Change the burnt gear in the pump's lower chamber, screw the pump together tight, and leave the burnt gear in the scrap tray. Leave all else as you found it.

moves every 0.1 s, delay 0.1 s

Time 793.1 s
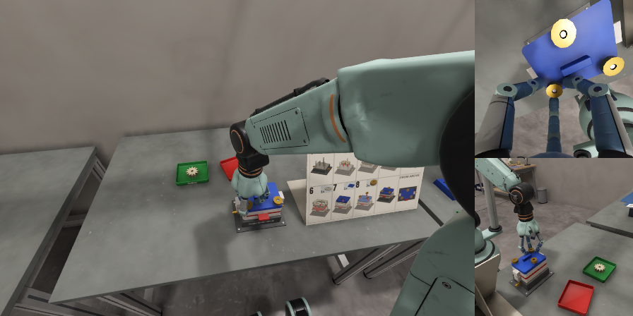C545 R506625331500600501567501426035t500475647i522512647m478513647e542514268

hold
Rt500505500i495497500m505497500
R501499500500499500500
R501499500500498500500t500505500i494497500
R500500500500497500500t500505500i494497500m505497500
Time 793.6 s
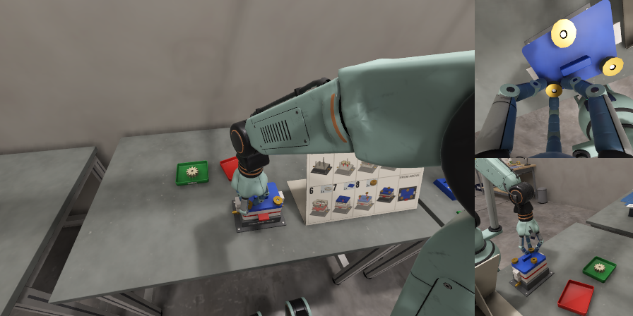C545 R507625331500600501568501427026t500479647i519510647m482511647e542514268

R500500500500496500500t500505500i497499499m501499499
R500500500500493500500t500503499i494497498m505497498
R500500500500485500500t500509495i486492492m514492492
R500500500499475500500t500516491i479487486m522488487
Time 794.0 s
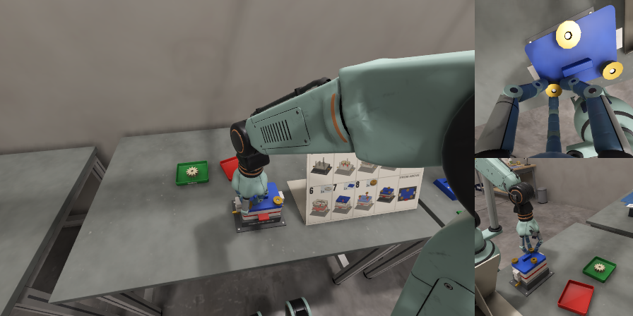C545 R507625331500600501575501434023t500481647i516510647m482510647e542513268

R500500500500461500500t500518491i477486485m525487485
R500499500500450500500t500517491
R500499500500446500500i481483486m526490485
R500500499499444500500t500518490i486479487m527494485
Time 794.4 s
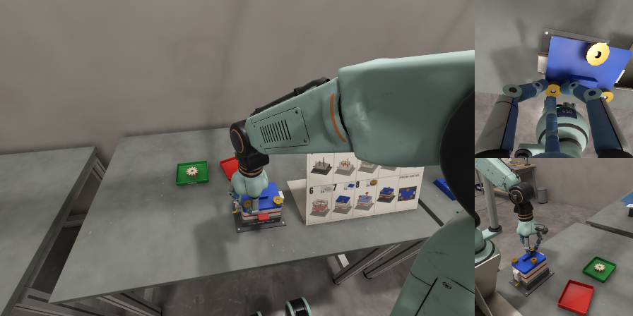C545 R507625331500600500600500490021t500482646i509515645m481503646e542514268

R500500500499445501500i490474488m528500487
R500500501499445501500
R500499501500444501500i486474487m527500487
R499499502500444500500
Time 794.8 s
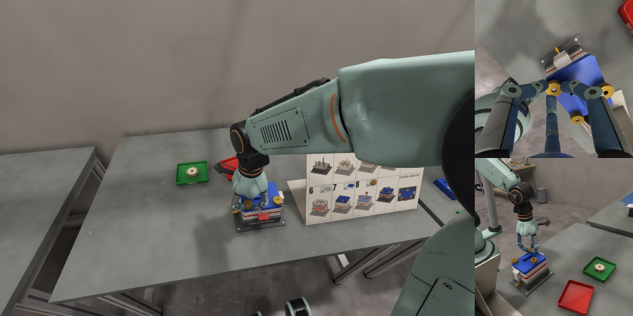C545 R507625331500600500574500567020t500482646i514512646m484505646e542514268

R499500502499444500500
R499500502499445501500
R498499501500445501500t499517491i480478484m523497487
R498499501500445500500
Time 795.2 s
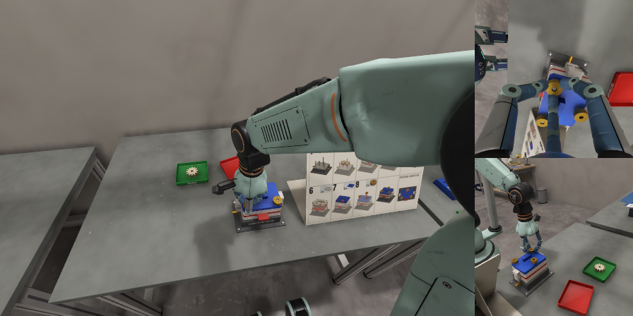C545 R507625331500600500498500600020t500482646i518509647m486507646e542514268

R498500501500445500500
R498500500500444500500m523502489
R498500499499445500500
R498500499499445500500
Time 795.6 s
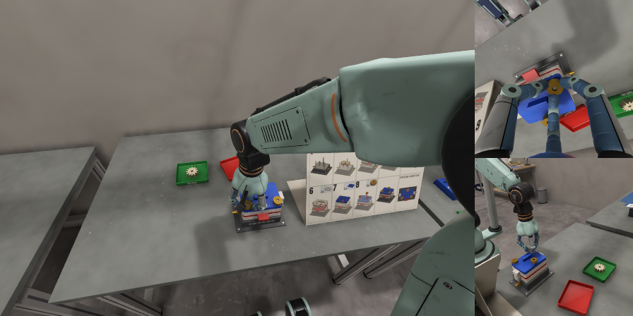C545 R507625331500600500424500565020t500482646i519508647m487508645e542514268

R498500498499445500500i476481483m520497490
R499499498500445500500
R500499497500445500500
R500500497500445500500i475483483m519497491
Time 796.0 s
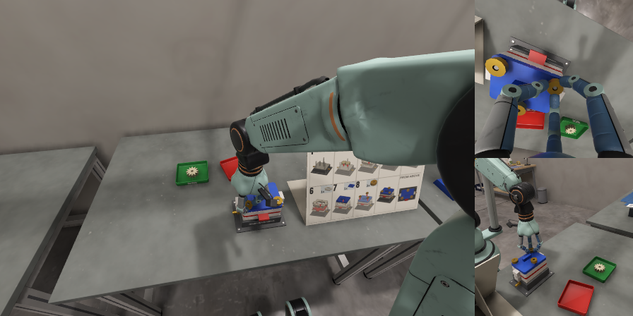C545 R507625331500600500401500486020t500482645i521507647m488508645e542514268

R501500497499446500500
R501499498500445500500
R502500498500446500500
R502500498500449500500
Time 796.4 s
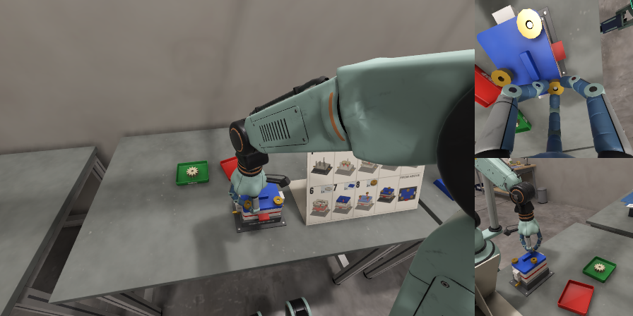C545 R506625331500600500444500417020t500483645i520507647m488509645e542514268

R503499499500468500500t501516492i474483483m519495490
hold
R503500499
R503500499500500499500
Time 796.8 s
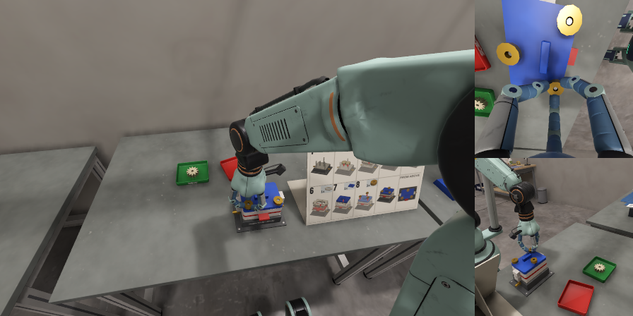C545 R506625331500600500479500402020t500483645i520508647m487509645e542514268

hold
hold
R503500499500502500500t501512494i480487488m514496493
R503499500500504500500t500504498i493495497m505499498
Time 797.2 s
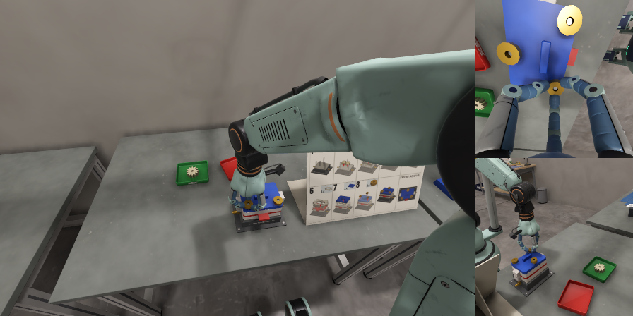C545 R506625331500600500480500402020t500483645i520508647m487509645e542514268

R503497500500508500500t500499500i501500500m499501500
R503495499500516500500t500497500i503501500m498502500
R502491499500533499500t500495500i504502500m497502500
R501490500500548499500t500494500i503503499m495503499
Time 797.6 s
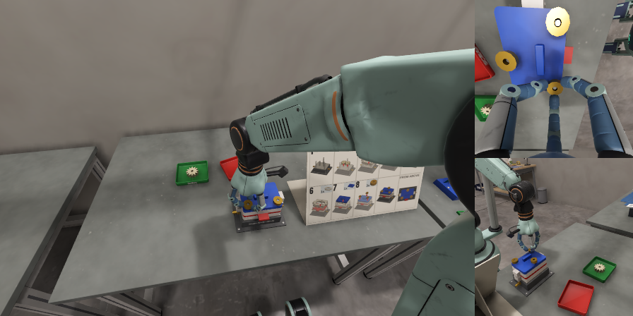C545 R507623331500600500461500408025t500480646i521509648m484511646e542513268

R500494500500556500500i501503499m494502500
R500498500500557500500t500498501
R500500500500557499500t500499501i499501500
R500500500500557499500
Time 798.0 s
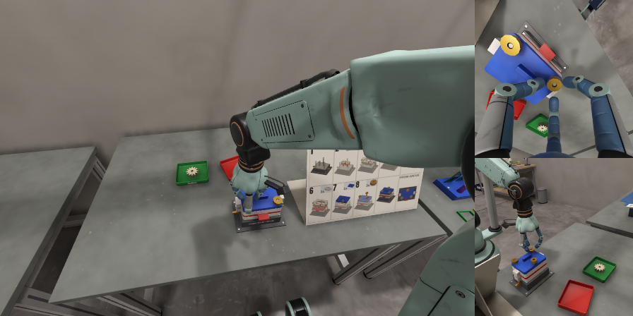C545 R507621331500600500405500467034t500475646i523512647m479512646e543513266

R500500500500556500500
R500500500500556500500
R500500500500557500500
R500500501500557500500
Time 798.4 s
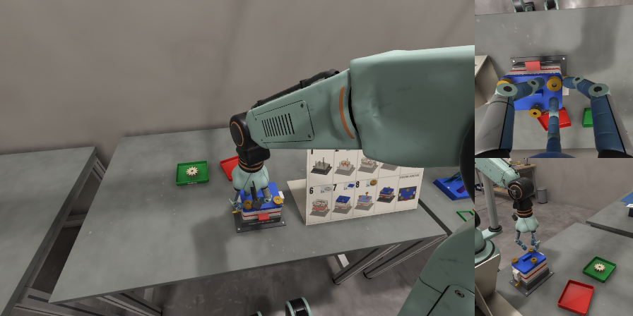C545 R507621331500600500414500551035t500475647i522513647m478512646e543513266

R500500500500555499500
R500500500500556499500m500500501
R500500500500557500500
R500500500500556500500
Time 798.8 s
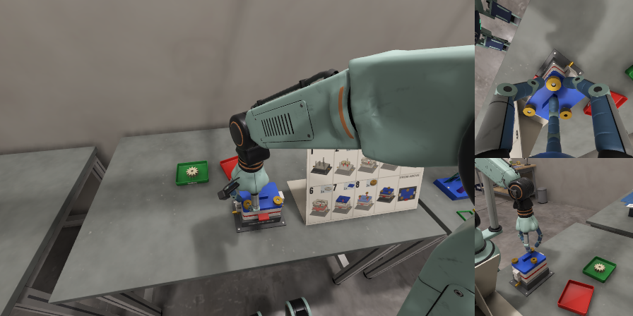C545 R507621331500600500483500599035t500475647i522513647m478513647e543513266

R500500500500556500500
R500500500501555499500
R500500500501555499500
R500500500500557500500
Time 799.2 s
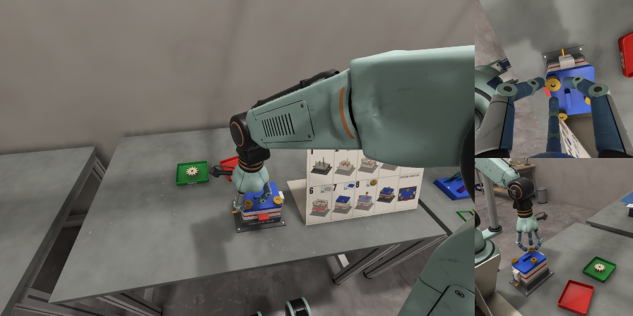C545 R507621331500600500563500578035t500475647i522513647m478513647e543513266

R500500500500557500500
R500500500500557500500
R500503500500557500500
R500506500500556499500
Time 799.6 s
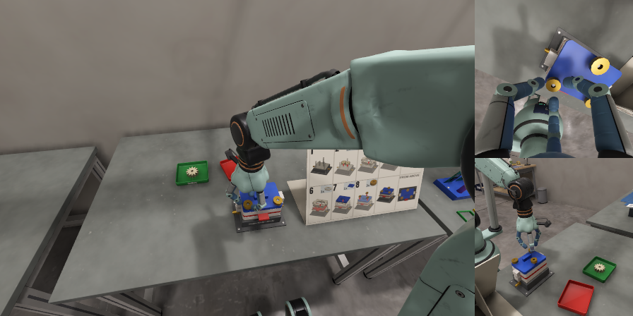C545 R507621331499600500600501502035t500475647i522513647m478513647e543513266

R500508500500546499500
R500509500500533500500
R500507499500519500500
hold
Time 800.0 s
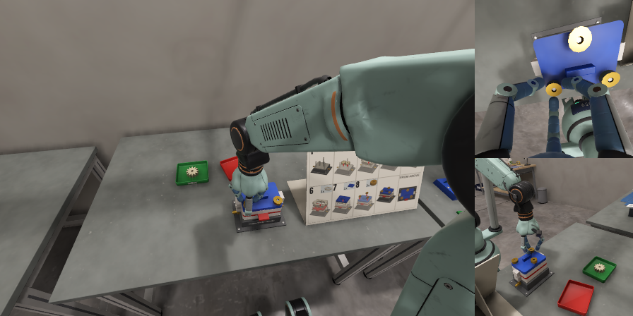C545 R507624331500600500582500443034t500475647i521512647m478512647e542513268

hold
hold
Rt500505500i495498500m505497500
R500500500500499500500
R500500500500498500500t500505500i495497500m505497500
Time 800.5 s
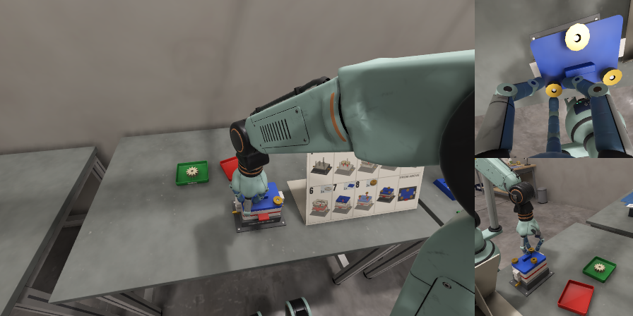C545 R507625331500600500581500441033t500476647i521512647m479512647e542514268

R500500500500497500500t500505500i495497500
R500500500500496500500t500505500i499499499m501500499
R500500501500493500500t500501500i497498499m504498499
R500500500500485500500t500507496i489493494m512493494
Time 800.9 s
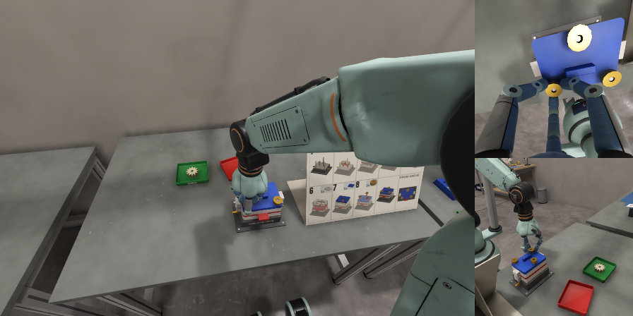C545 R507625331500600500584500445024t500481647i517510648m481510648e542514268

R500500500500474500500t500514493i481488489m521489489
R500500500500460500500t500516492i480487488m522489487
R500500500500448501500t500517491i481484487m524489486
R500500500500443501500t500518490i484481488m525489485
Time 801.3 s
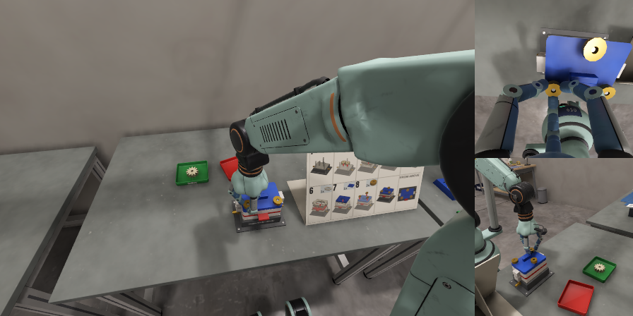C545 R507625331500600500598500481020t500481647i512513646m483508647e542514268

R500500500500443500500i486481488
R500499500500441500500m524489486
R499500500499442501500
R499500500499442501500
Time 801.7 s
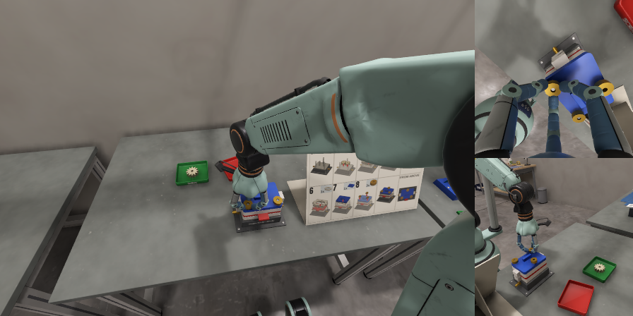C545 R507625331500600501577499563020t500481646i513511646m484508646e542513268

R500499500500441500500t500519490i483482487m522488486
R500499500500443500500
R500500500499443500500
R500500500499442500500
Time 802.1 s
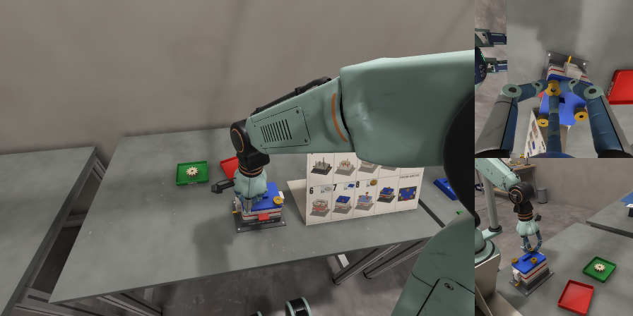C545 R507625331500600500501500600020t500481646i514510646m485509646e542513268

R500500500500443500500i484480487m523492487
R501500500499442501500
R500500500499441500500
R500500499500443500500m519487488
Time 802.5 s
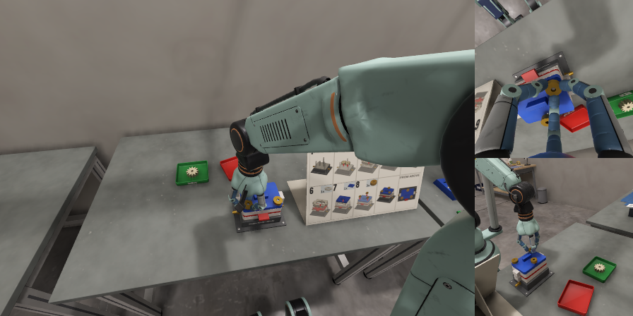C545 R507624331500600500423500564020t500481646i516509646m486510646e542514268

R501499499500443500500
R501500499500443500500
R501500499500443500500m517486488
R502499500500442500500
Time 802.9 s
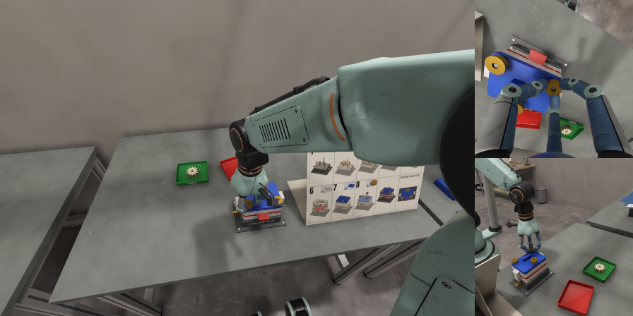C545 R506624331500600500402500482020t500481646i516509646m487510646e542514268

R502500500500441500500
R502500501500443500500
R502499501500446500500
R502500501500467500500
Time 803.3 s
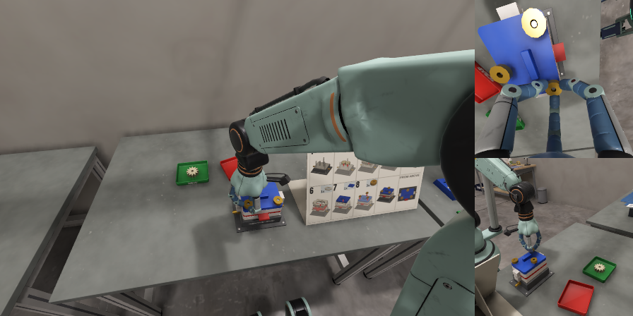C545 R506624331500600500452500412020t500481646i516509646m486510646e542514268

hold
hold
Rm517485488
Rt500515493i485488491m513489492
R501500502500502500500t500505498i495495498m505496498
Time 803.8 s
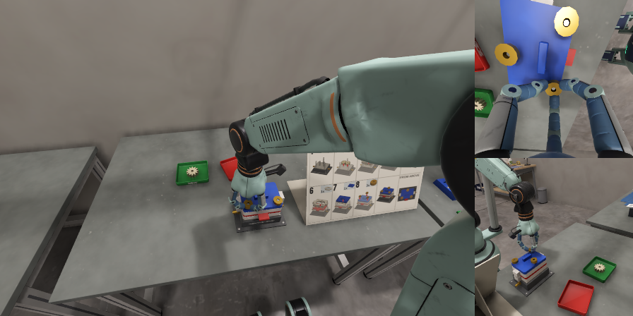C545 R507624331500600500480500402020t500481646i516509646m486509646e542513268

R501499502500504500500t500499500i501500500m499501500
R501497502501508500500t500497500i503501500m498501500
R501495501501515500500t500495500i504501500m496502500
R500492501500532500500t500494500i505502500m494501499
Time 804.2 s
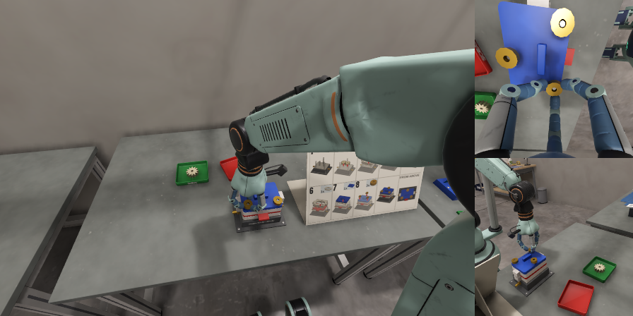C545 R507624331500600500471500404026t500479646i518511647m483512647e542513268

R500491500500549500500t500497500m494501499
R500495500500556500500m497501500
R500498500500556500500m499500500
R500500500500557499500
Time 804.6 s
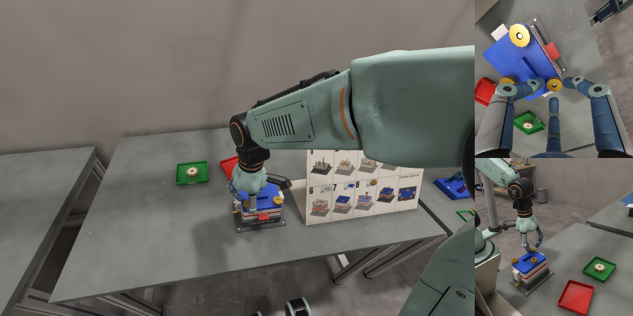C545 R507621331500600500415500448035t500475646i522513647m478513646e543513266

R500500500500556499500
R500500500500557500500
R500500500500557500500
R500500500500557500500
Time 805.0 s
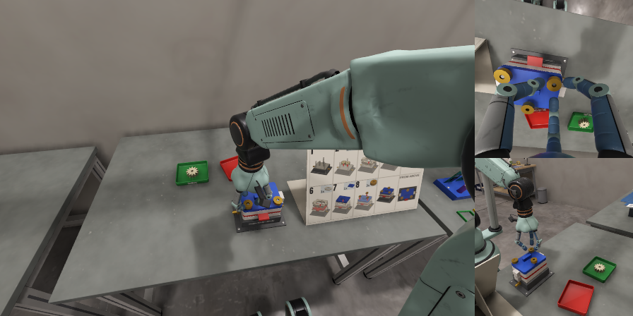C545 R507621331500600500405500531035t500475646i522513647m478513646e543513266

R500500501500556500500
R500500500500556500500
R500500500500557499500
R500500500500556499500
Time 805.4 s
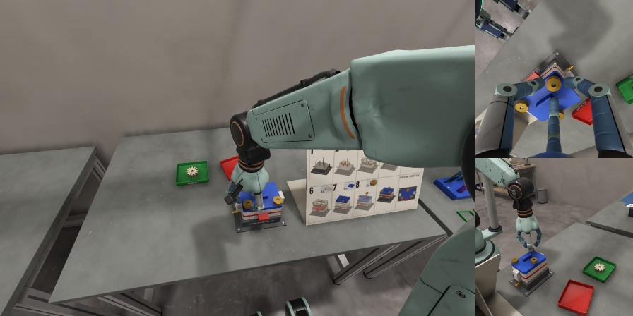C545 R507621331500600500461500592035t500475646i522513647m478513646e543513266

R500500500500557500500
R500500500500556500500
R500500500500555500500
R500500500501556500500
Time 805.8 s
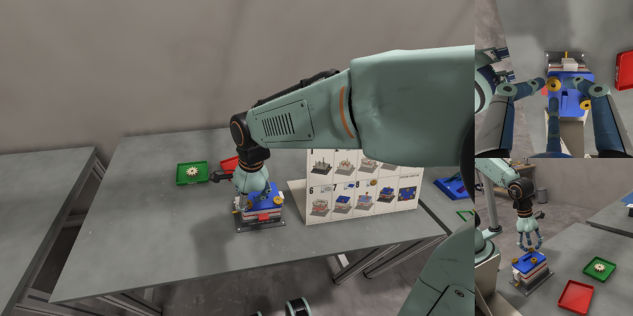C545 R507621331500600500546501589035t500475646i522513647m478513646e543513266

R500500500501556499500
R500500500500556499500
R500501500500558500500
R500503500500558500500
